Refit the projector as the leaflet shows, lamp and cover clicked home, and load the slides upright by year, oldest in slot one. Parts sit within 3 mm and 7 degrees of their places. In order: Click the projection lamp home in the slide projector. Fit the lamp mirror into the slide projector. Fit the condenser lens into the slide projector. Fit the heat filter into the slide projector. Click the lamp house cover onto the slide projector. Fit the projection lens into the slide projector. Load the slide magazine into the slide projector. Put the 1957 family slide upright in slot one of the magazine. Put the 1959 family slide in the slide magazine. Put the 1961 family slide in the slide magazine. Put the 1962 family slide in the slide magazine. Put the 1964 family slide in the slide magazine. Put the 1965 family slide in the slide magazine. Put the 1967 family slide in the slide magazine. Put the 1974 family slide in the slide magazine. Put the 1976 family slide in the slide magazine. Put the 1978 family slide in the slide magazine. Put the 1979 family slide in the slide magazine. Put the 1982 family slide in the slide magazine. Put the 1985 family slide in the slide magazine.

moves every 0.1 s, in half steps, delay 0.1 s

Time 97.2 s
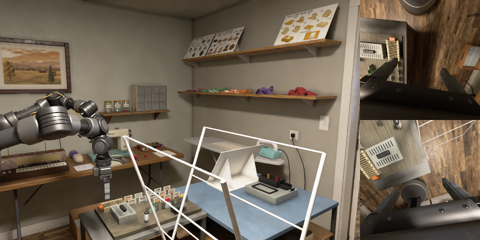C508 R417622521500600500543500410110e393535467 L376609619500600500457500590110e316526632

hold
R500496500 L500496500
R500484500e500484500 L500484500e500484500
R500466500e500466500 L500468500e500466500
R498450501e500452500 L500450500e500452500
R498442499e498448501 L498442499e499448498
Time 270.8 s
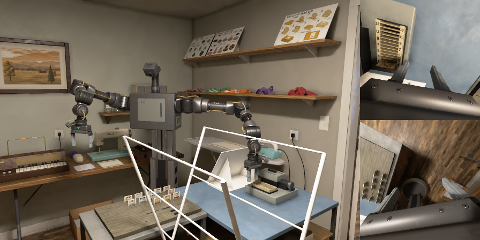C508 R352595626500600500405500530110e330509681 L606648623500600499418499443056e601543674

L403500432
L394500443
L387500454
L383498470500502500500
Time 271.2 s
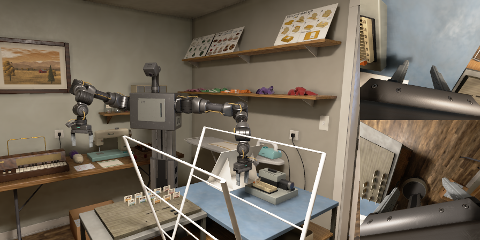C508 R352595627500600500405500530110e330509681 L586648611500600499418500443056e595545662

L378500481
L378500490
L380500495e465504450
L378498496e460504447
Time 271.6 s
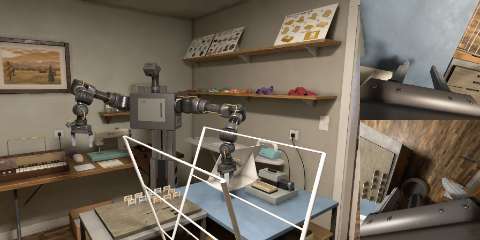C508 R352595627500600500405500530110e330509681 L564648609500600499417500444056e591547656

L377498494e452504441
L376500495
L378500496
L380500495
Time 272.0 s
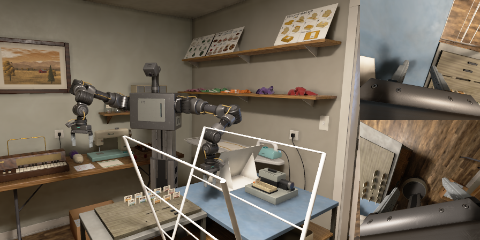C508 R352595627500600500405500530110e330509681 L537648608500600499417500444056e578548641

L378500496
L380500495
L377500494e410510441
L376500495502502501500e402508443
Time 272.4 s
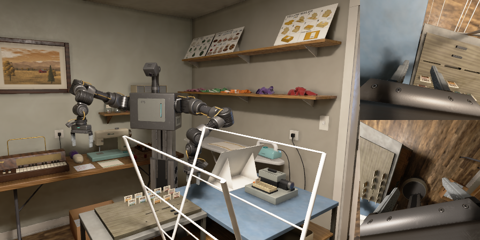C508 R352595627500600500405500530110e330509681 L513648607500600499417500444056e562551630

L376498495e399506448
L378498496
L378500496
L380500495
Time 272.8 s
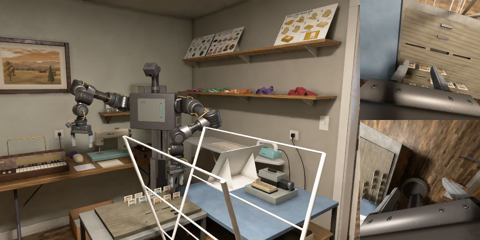C508 R352595627500600500405500530110e330509681 L488648606500600500417500444056e541553621

L378500496
L379498493
L380500495
L382506495
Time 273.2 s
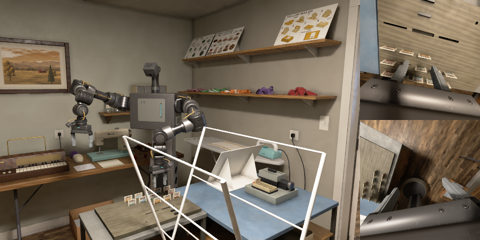C508 R352595627500600500405500530110e330509681 L467648606500600500417500444056e524555617

L393516496
L418534497
L448550499e437524512
L475554499e462526511
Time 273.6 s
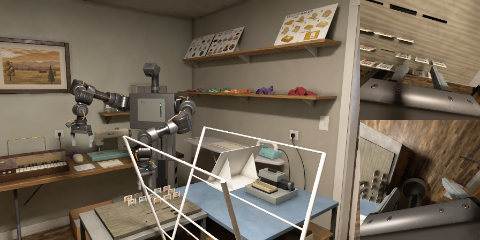C508 R352595627500600500405500530110e330509681 L448653605500600501417500444056e503558618

L491542498
L500524500
L502508499
hold
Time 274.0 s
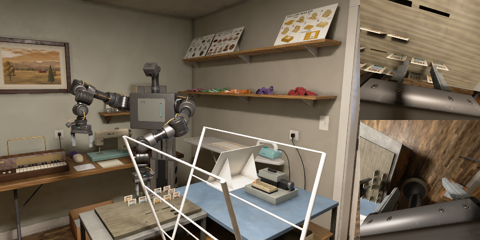C508 R352595627500600500404500530110e330509681 L445660605500600500417500444056e497563620

hold
hold
L502520501
L502540501
L503548503499500498500
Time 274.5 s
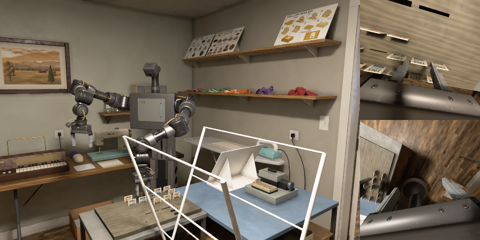C508 R352595627500600500405500530110e330509681 L446663605500600500417500444056e497565620

L500538500
L500524500
hold
hold
